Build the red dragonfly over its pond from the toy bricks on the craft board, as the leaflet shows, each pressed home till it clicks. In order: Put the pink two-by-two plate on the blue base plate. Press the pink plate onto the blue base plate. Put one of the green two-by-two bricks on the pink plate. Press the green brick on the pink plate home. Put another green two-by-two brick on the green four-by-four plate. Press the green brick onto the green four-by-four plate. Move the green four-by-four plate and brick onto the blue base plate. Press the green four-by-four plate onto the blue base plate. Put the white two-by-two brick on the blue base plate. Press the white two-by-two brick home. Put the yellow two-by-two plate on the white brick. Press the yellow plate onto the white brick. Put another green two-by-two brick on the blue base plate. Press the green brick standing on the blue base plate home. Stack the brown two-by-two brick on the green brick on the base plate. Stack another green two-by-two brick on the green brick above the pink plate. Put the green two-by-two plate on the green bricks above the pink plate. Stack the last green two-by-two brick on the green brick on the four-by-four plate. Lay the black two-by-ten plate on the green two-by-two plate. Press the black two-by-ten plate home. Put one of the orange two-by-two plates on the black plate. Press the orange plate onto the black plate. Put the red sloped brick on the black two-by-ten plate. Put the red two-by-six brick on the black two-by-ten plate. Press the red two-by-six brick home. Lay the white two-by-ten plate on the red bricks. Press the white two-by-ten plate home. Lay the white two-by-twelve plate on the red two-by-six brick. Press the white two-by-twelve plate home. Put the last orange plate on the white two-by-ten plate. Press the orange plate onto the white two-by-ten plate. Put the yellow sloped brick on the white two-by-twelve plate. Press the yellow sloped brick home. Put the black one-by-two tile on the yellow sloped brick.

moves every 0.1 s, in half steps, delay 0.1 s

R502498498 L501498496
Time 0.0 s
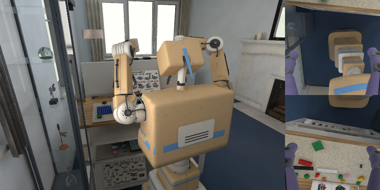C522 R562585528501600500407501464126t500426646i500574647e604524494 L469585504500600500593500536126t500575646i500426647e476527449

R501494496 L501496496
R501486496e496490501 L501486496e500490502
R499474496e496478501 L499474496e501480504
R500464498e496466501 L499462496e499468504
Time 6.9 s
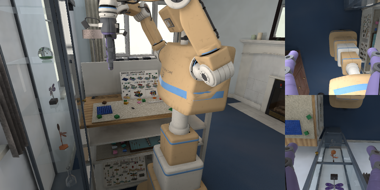C522 R455535492500600501523501403126t500426646i500574647e496475526 L469531398496600499477500597126t500575646i500426647e527476398

B524500500
B514500500
hold
hold
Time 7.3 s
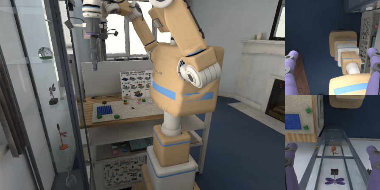C522 R444535490500600501523501403126t500426646i500574647e487474525 L458531395496600499477500597126t500575646i500426647e518475395

hold
hold
hold
hold
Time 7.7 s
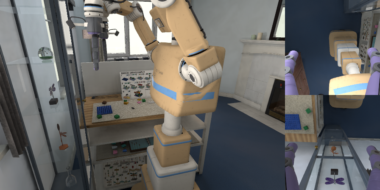C522 R445534490500600501523501403126t500426646i500574647e487475525 L459531395496600499477500597126t500575646i500426647e518475396

hold
hold
hold
hold
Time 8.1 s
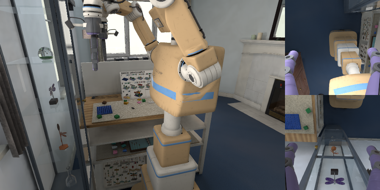C522 R445535490500600501523501403126t500426646i500574647e487474525 L459531395496600499477500597126t500575646i500426647e518475396

hold
hold
hold
hold
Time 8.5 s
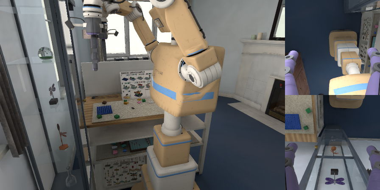C522 R445535490500600501523501403126t500426646i500574647e487475525 L459531395496600499477500597126t500575646i500426647e518475396

hold
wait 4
R499516516500496500500t500506500i500493500e492502522
R494538532500494500500t500512500i500488500e489504547 L506498499
R492556549500492500500t500511500i500489500e483512565
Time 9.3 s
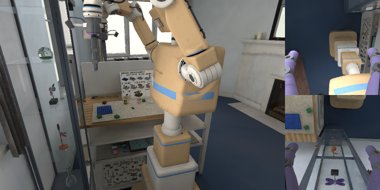C522 R444537492500600501524501403123t500429646i500569647e486475526 L459531395496600499477500597126t500575646i500426647e518475396

R491564557500490500500t500509499i500490499e475522568
R489572564498488500500t500507500i500489500e466534572 L504500499
R486576568498486500500t500506500i500489500e466540572 L504500497
R486578568500486502500t500506500i500488500
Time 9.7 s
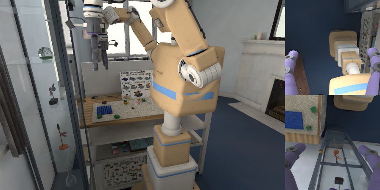C522 R441552504500600501532501405096t500442646i500555647e482479541 L459531395496600499477500597126t500575646i500426647e518475395

R486580570502486502500t500507500i500489497 L504498497
R488580570500486502500t500507500i500489493 L505498497
R492578571500486500500t500508500i500487485e474554561 L505498497
R497574572500486500500t500508498i500488487 Le490506502
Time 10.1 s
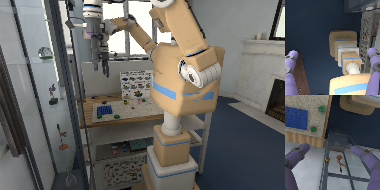C522 R438569519500600501541501409073t500450646i500540642e476488555 L459531395496600499477500597126t500575646i500426647e518475395

R499572574502488502500t500508494i500496493
R506572576502488502500t500508491i500497497e498556560 L503500495
R515570581500486502500t500510488e504566569
R523566583500486502500t500510494e515570572
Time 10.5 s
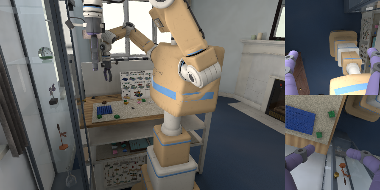C522 R437585535500600501550501413053t500462639i500531632e474499568 L459531394496600499477500597126t500575646i500426647e517476395

R528562584502486502500t500507500i500489496 L505498497
R536558584502486500500t500498501i500500499
R542550583502486500500t500499495i500502500e544574566 L505500495
R549546586502486502500t500501494e559582569 L505500495
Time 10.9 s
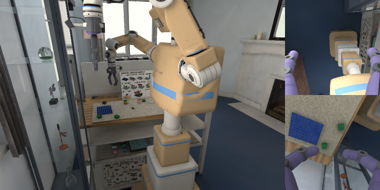C522 R443598553500600500559500419042t500468635i500526629e480513583 L459531394496600499477500597126t500575646i500426647e517475395

R546538574502488502500t500502497e556570552
R529520543t500501499e534532526
Re507504505
hold
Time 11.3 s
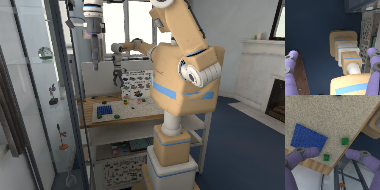C522 R450606565499600500564501423044t500469630i500530630e491527594 L460531394496600498477501597126t500575646i500426647e517476394

hold
hold
hold
L508496500
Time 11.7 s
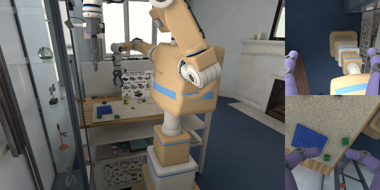C522 R450605565499600501564502423044t500469630i500530630e491526594 L459531394496600499477500597126t500575646i500426647e517476394

L508496498
R504496497
L505498497
hold
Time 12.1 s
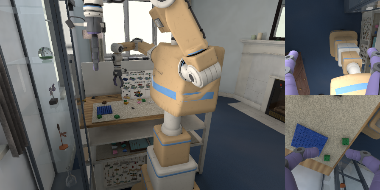C522 R450605565499600501564502423044t500469630i500530630e491526594 L460531394496600499477500597126t500575646i500426647e518475395

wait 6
R505496497
R505494495
hold
hold
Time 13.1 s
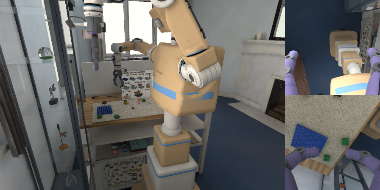C522 R450605565499600501564502423044t500469630i500530630e491526594 L460530394496600499477501597126t500575646i500426647e518475394

hold
R505520503500498500500
R506544507500494500500
R512562516500492500500
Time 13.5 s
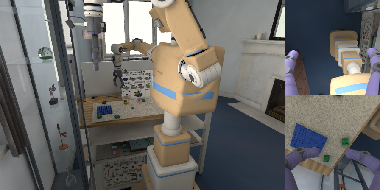C522 R450608565500600501565501424044t500469630i500530630e491527594 L460530394496600499477500597126t500575646i500426647e518475394

R520564527500492500500
R538558547500490500500
R551544561498490502500e574580532
R554528564498490502500e581554524 Le491504504
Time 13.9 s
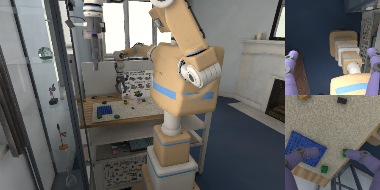C522 R455621572500600501570500428044t500469630i500530630e495536597 L460530394496600499477500597126t500575646i500426647e518475394

R551512561502492502500e569518518
R552506563504492499500e564504513
R557502568502492500500e574502511
R564504572500490500500e579494508
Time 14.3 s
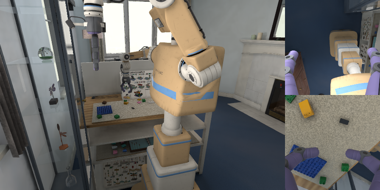C522 R465625585499600500574501433044t500469630i500530630e511544601 L460530394496600499477500597126t500575646i500426647e517476395

R569502576502490500500e575480505
R564500572502490500500e563470499
R554498564502490500500e547462498
R546498556502492502500e536460497
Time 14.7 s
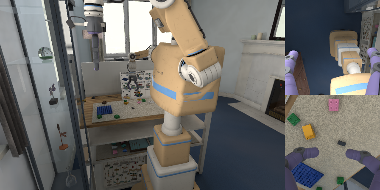C522 R478626601499600500579500438044t500469630i500530630e527540602 L460530394496600499477501597126t500575646i500426647e517476395

R538498543502494502500e522466496
R531498530500496500500e514474497
R520498516500498500500e508486498
hold
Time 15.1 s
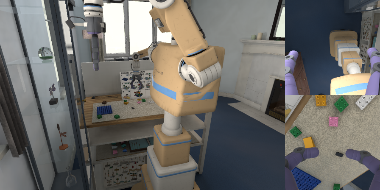C522 R485626609499600500581500442044t500469630i500530630e532533601 L460530394496600499477500597126t500575646i500426647e517476395

hold
hold
R504520501
R508546507
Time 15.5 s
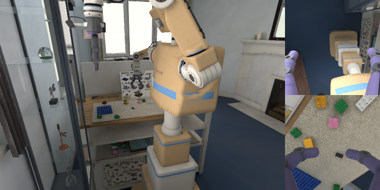C522 R485626610499600500581501442044t500469630i500530630e533533601 L460530394496600499477500597126t500575646i500426647e517476395

R511566512
R513576514502502500500
R515572511
R512566510
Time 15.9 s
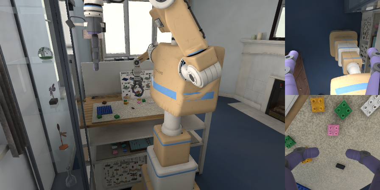C522 R487641612500600501581500441044t500469630i500530630e528536602 L460530394496600499477500597126t500575646i500426647e517476395

R512552508e473522499
R509538506e481518498
R507520503
hold
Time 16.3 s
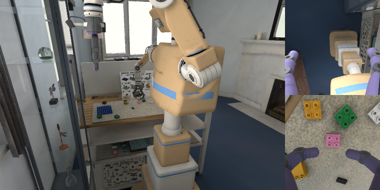C522 R489652614500600501581500441044t500469630i500530630e522540602 L460530394496600499477500597126t500575646i500426647e517476395

hold
hold
R504512499500502502500
R504526499e469502498
R502534500e453504498
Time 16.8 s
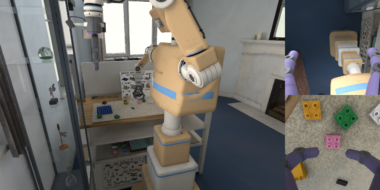C522 R489654614499600501580501441044t500469630i500530630e521540602 L460530394496600499477500597126t500575646i500426647e517476395

R504536499e448508495
R504530499500500502500e456510495
R504520499
R504508497
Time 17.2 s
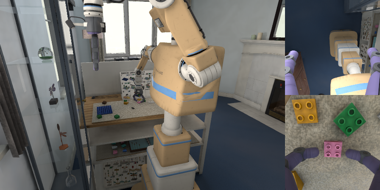C522 R489661615499600501580501440044t500469630i500530630e512542601 L460531394496600499477501597126t500575646i500426647e517476395

hold
Ri500500501
Rt500507500i500495501
Rt500503500i500499500
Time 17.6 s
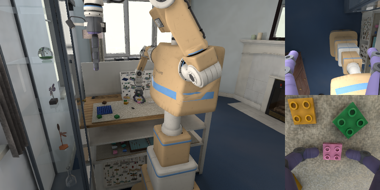C522 R490663614499600501580502440044t500469630i500530630e510542601 L460530394496600499477500597126t500575646i500426647e517476395

Rt500504499i500496499
Rt500504498i500493498
Rt500505498i500492498
Rt500504499i500493498
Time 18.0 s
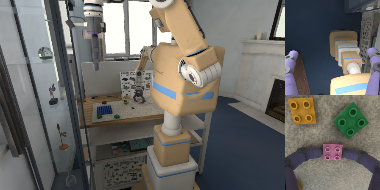C522 R489663614498600501580502440032t500476629i500524629e510542601 L460530394496600498477501597126t500575646i500426647e517476395

Rt500501502i500497502
Rt500501502i500498503
Rt500499501i500500501
Rt500502499i500495498
Rt500505498i500491497
Rt500501500i500499500
Rt500503499i500497499
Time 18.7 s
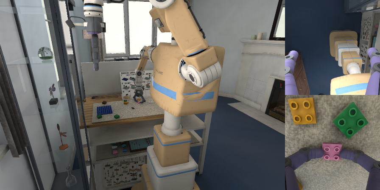C522 R489663614498600501580502440024t500478629i500519629e510542601 L460530394496600499477500597126t500575646i500426647e517476395

R502490498t500506499i500493498
R502478498t500506498i500492497e511486504
R496466491500502500500e515480505
R484458481500506500500t500503499i500496499e517480505
